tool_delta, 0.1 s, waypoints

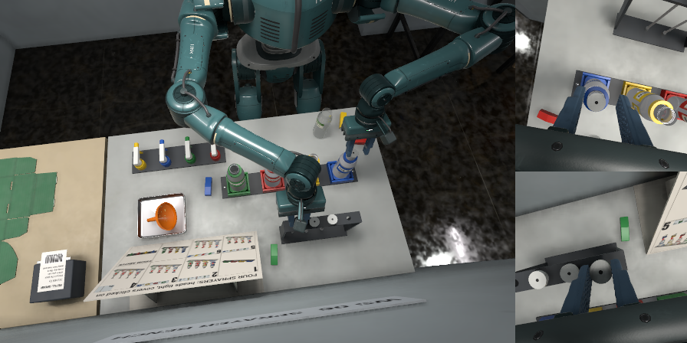R 95 797 150, 4 95 -30, -99 0 -13, 25. L 274 795 350, 3 95 -30, -99 0 -13, 40. Base. Camera 1021, -1 94 34, 100 1 0

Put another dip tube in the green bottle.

R506500480500500500497 L524503501
